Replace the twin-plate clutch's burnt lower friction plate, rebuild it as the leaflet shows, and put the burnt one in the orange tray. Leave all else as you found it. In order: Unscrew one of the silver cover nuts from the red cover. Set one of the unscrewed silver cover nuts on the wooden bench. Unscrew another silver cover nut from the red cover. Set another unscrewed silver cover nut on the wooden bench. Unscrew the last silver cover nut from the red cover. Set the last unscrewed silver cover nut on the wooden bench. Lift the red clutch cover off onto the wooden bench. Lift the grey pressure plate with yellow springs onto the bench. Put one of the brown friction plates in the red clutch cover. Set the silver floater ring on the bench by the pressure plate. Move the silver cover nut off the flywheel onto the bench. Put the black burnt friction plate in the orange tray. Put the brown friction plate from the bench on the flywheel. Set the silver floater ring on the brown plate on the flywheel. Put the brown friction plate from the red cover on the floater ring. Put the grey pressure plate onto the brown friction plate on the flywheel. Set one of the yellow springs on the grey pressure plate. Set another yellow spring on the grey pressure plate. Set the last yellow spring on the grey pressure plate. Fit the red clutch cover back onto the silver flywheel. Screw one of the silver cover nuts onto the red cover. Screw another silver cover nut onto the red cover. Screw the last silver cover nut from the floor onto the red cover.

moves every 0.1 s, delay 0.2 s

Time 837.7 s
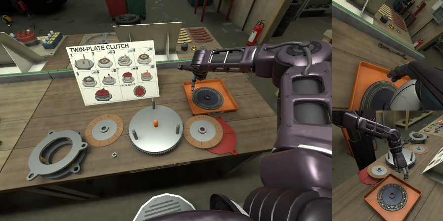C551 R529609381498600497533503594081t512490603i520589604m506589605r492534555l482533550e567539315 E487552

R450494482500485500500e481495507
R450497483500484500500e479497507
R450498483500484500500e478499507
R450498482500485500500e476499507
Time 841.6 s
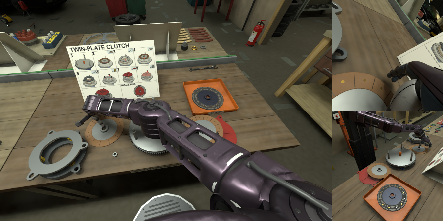C551 R413636345501600498431502572081t512490603i520589604m506589605r492534555l482533550e489574304 E487552

R497504499501499500500
R497506499
R498508499
R500508499
R500507500
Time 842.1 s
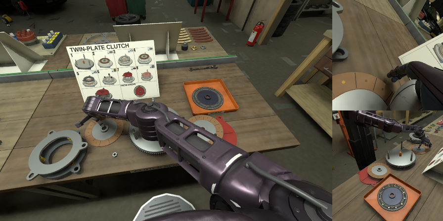C551 R412637346501600499430501571081t512490603i520589604m506589605r492534555l482533550e488575302 E487552

R500505500
hold
R500501499
R500500499
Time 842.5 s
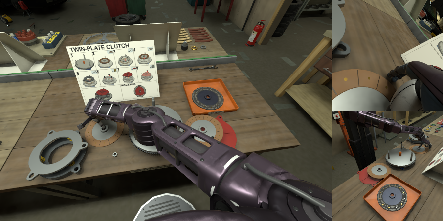C551 R412641346501600499430501571081t512490603i520589604m506589605r492534555l482533550e485576300 E487552

hold
hold
R501500499
R502500500 B500502500
R504500500 B500504500
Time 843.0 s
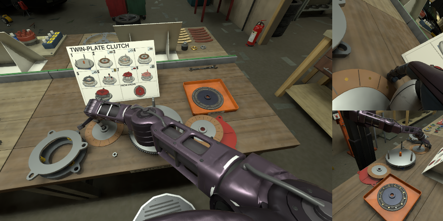C551 R412641346501600499430501571081t512490603i520589604m505589605r492534555l482533550e485577299 E487552

R506500501 B500506500
R507500501 B500507500
R510500501 B500509500
R511499501 B500511500
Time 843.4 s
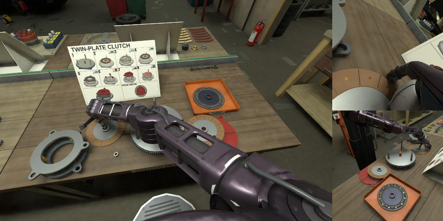C551 R414641346500600499430501571081t513490603i520589604m506590605r492534555l482533550e488577301 E487552

R512499502m499500500 B500513500
R513500502 B500514500
R515500503 B500515500
R516500503 B500516500
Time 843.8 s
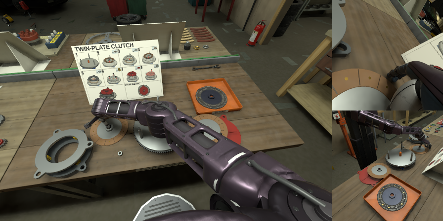C551 R418641347500600499430501571081t513490603i520589604m505590605r492534555l482533550e495578306 E487552

R516500503m501500500e518497511 B500516500
R516499503 B500516500
R516499503 B500516500
R517500503 B500517500
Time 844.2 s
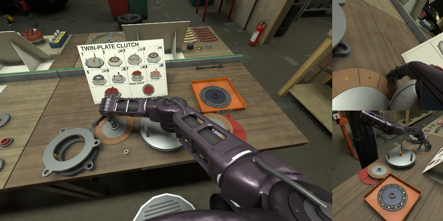C551 R426641349501600499430501571081t513490603i520589604m505590605r492534555l482533550e504577311 E487552

R516500502 B500516500
R515500502 B500515500
R514499503 B500515500
R514499503 B500514500
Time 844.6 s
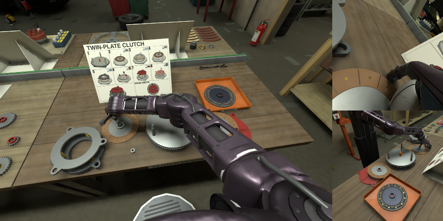C551 R432641350500600499430501571081t513490603i520589604m506590605r492534555l482533550e510578314 E487552

R512500502 B500512500
R510500501 B500511500
R509500501 B500509500
R507500500 B500507500
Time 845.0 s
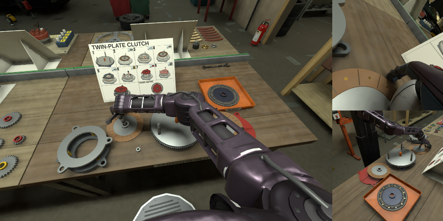C551 R437641351501600499430501571081t513490603i520589604m506590605r492534555l482533550e516578315 E487552

R505499500 B500505500
R504499500 B500504500
Rm499499500
hold
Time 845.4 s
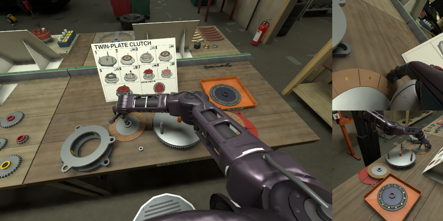C551 R440641352501600499430501571081t513490603i520589604m506590605r492534555l482533550e518578316 E487552

hold
R500501499
R500503498501500501500
R500504498
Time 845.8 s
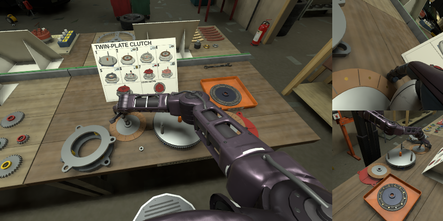C551 R440641352501600499430501571081t513490603i520589604m505589605r492534555l482533550e518578316 E487552

R500505498m501500500
R500505499
R500505499m501500501
R500505499
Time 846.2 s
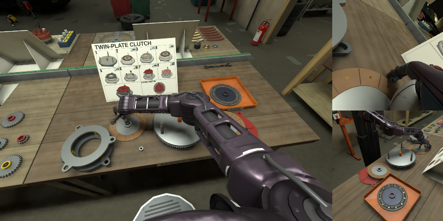C551 R440641352499600500430499571081t513490603i520589604m505590604r492534555l482533550e519579316 E487552

hold
Rm502499501
hold
Rm502499502
Rt500505501i500491501m501493501
hold
Ri500493501m500495500
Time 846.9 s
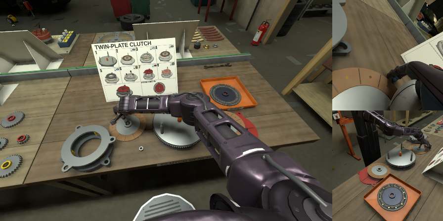C551 R440641352499600501430498572081t513490603i520589604m505590605r492534555l482533550e519579316 E487552

Ri500499500m500493501
Rm500493501
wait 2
Rm501492501
hold
Rt500505501i500497500m501497501
Rt500514503i500493501m500493502r500500499
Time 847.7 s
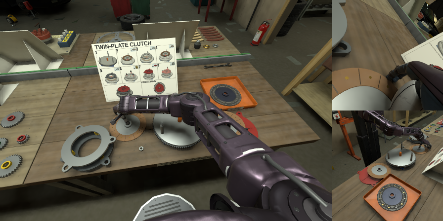C551 R440641352499600501430499571081t512492603i520582605m505589604r492534555l482533550e519579316 E487552

Rt501523503i499488502m500489502r500500497l500500498
Rt501528502i499486502m500485502l501500498
Ri499486501m500485501
Ri499483501m500489501r500500498l501501498
Rr500500498l500500498
Rr500500498l500500498
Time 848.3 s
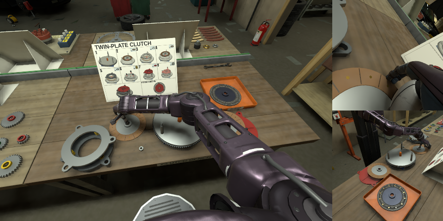C551 R440641352498600501430499571075t512496605i520582605m505584605r492534552l483534547e519579316 E487552

Rt501518501i499487501m500493500l500500499
R500503500t500506501i500496501m500498500r500500501l500501500
R499501501t500499500i500501500m500501500l500500501
R499499501t500497500i500503500m500503500
R498498501t500496500i500505500m500506501
R498498500498500498500t500497499i500506499m500506500r500500502l500500501
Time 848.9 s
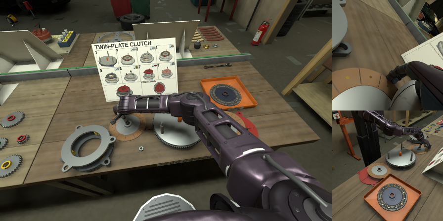C551 R440641352499600500430499571078t512493604i520583605m505584605r492534552l482534546e519578316 E487552

R498500500497500497500t500498499m500503500
R499502500498500497500i500501500l500500501
R500505499r500500502l500500501
R500509499l500500501
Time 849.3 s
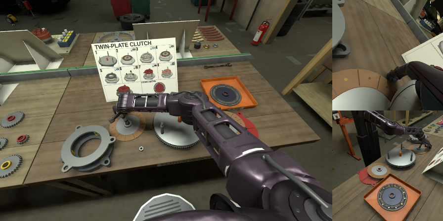C551 R439641352501600498430502571081t512490603i520589604m505590605r492534553l482534547e517578316 E487552

R500511499m500500501l500500501
R500513499l500499502
R500515499
Rm501500502
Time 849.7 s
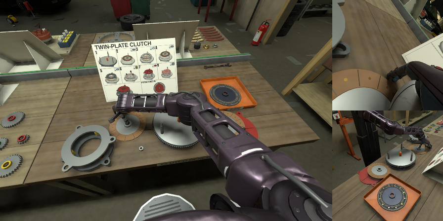C551 R439641353501600499430502571081t512489603i520589604m505590604r492534555l482534548e516578316 E487552

hold
R500514499m501500503
hold
Rt501501501
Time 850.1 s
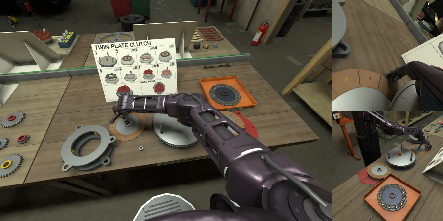C551 R438642354500600500430499571081t512489603i520589604m505589604r492534555l482533550e516579317 E487552

Rm502501503
hold
Rm502501503
Rt501502500
R500512499
R500506499t501503501
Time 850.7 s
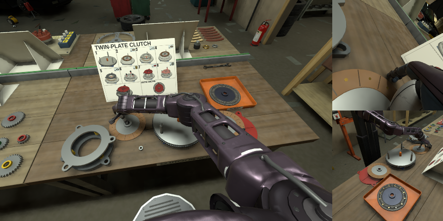C551 R438641354499600501430499572081t513488603i520589604m505589605r492534555l482533550e515579317 E487552

R501500499496500497500t502502500m502502502
R501494499498500500500
R501489498499499502500t500502500
R503485496m500499499
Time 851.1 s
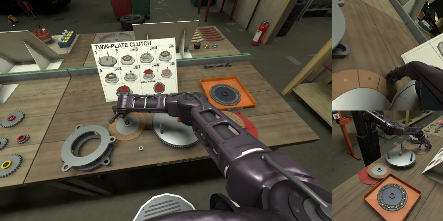C551 R439641353500600500430500572081t514490603i520589604m505589607r492534555l482533550e517578316 E487552

R505487494m499499499
Rt499499500m499499498
Rt499498500
R499500499
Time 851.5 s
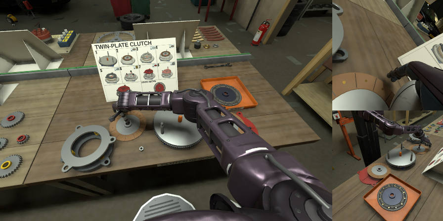C551 R441636351498600499430499571081t514492603i520589604m506590606r492534555l482533550e522576317 E487552

hold
hold
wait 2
R499500499
hold
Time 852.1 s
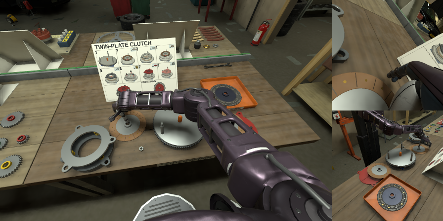C551 R441636351499600499430500571081t513490603i520589604m506590605r492534555l482533550e521576317 E487552

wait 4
R507498491t500513501i500492501m500491500e510497503
R515497484t500517501i500488501m500488500
R520498481t500515501i500489500m500488500
R518501482t500506500m500488500
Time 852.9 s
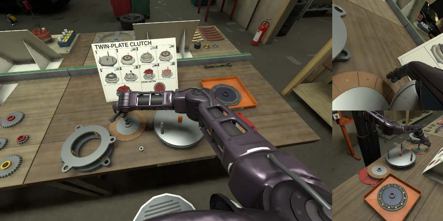C551 R444635348499600499430500571069t513500604i520581607m506582605r492534555l482533550e526575318 E487552

R512503487t500504500i500493499m500495500
R505505492i500496500m500495500
R501504496t500501500i501500500m499500500
Rt500508500i500498500m500496500l501500499
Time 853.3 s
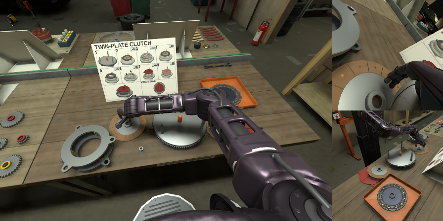C551 R449636343498600499430499571051t513508604i520571605m506572605r492534555l482533550e532577318 E487552

Rt500501500i500500499m500499500l501500500
Rt500508500i499495500m500496500l500500499
Rt500497500i500499500m500499500l500500501
R499501499
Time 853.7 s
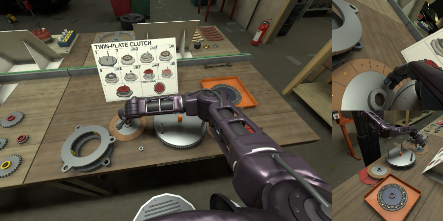C551 R449636343499600499430500571043t513514605i520569605m505569605r492534555l482533549e532577318 E487552

R499504500501500499500m500501500
R500507500
R500507499
R499506499
R499505499
